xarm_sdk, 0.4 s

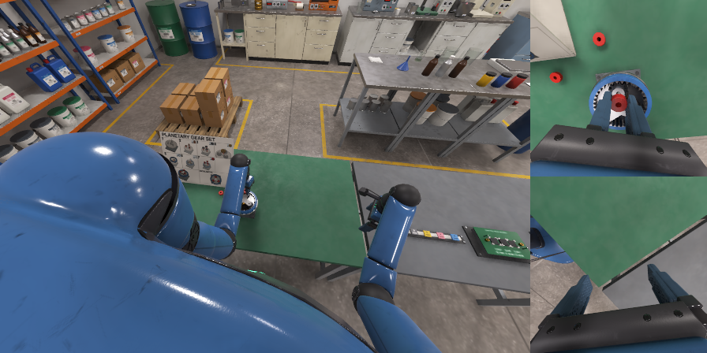R 561 -170 210, 6 6 -100, 100 -2 6, 94. L 443 378 126, 0 0 -100, 11 -99 0, 26. Base. Camera 92 39 907, 50 31 -81, 53 -85 0
right.set_servo_cartesian([560.9, -170.0, 209.7, 176.6, -3.4, 88.8])
right.set_gripper_position(850)
left.set_servo_cartesian([443.2, 377.6, 125.8, 179.9, -0.1, 6.1])
left.set_gripper_position(238)
base.move(0.0, 0.0, 0.0)

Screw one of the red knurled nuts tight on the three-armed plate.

left.set_servo_cartesian([443.4, 377.6, 117.4, 179.9, -0.1, 5.9])
left.set_gripper_position(194)
base.move(0.1, 0.0, 0.0)
